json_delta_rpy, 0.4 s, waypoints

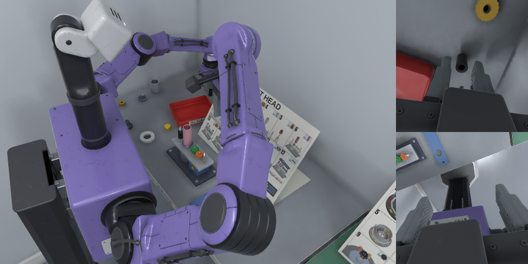R 341 -110 444, 0 0 -100, 0 -100 0, 94. L 599 510 41, 0 0 -100, 99 16 0, 32. Base. Camera 24 -637 1014, 29 65 -70, 91 -41 0

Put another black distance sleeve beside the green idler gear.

{"right": {"position": {"x": 0.2, "y": -0.1, "z": -0.1}}, "left": {"position": {"x": -0.3, "y": -0.4, "z": -14.0}, "rotation": {"roll": -0.3, "pitch": -0.1, "yaw": -0.1}}, "base": {"forward": -0.1, "left": -0.1, "turn_left": 0.0}}
